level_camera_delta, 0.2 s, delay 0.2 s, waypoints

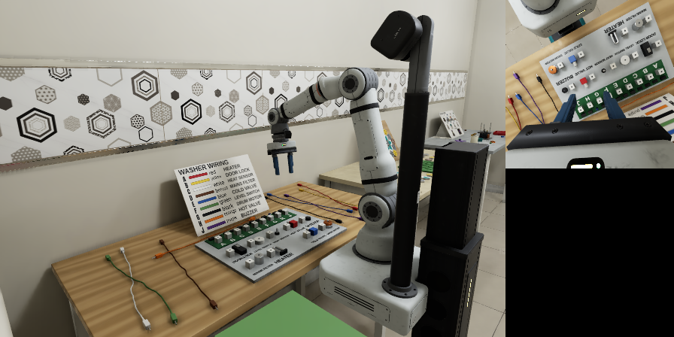R 118 339 1270, 8 98 -20, -94 1 -35, 51. Base. Camera 1415, -1 25 97, 100 3 0

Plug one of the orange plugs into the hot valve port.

R410530470486527497475 B500500500
